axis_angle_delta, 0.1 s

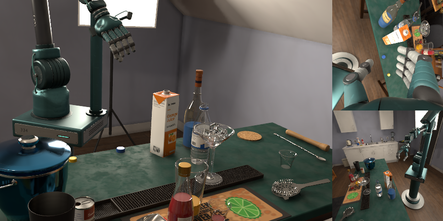R 157 368 331, 13 57 -81, 75 48 46, 58, tips 0 -46 145, 35 31 147, 12 31 147, -12 31 147, -35 31 147. Camera 1551 873 612, -92 -22 -31, -25 97 6

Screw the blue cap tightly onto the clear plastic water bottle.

position: 4.2 1.7 -3.6; rotation: -0.68 -0.30 0.67 11.9; gripper: 4.5; thumb: 0.0 1.1 0.0; index: 0.0 -0.4 0.0; middle: 0.0 -0.4 0.0; ring: 0.0 -0.4 0.0; little: 0.0 -0.4 0.0
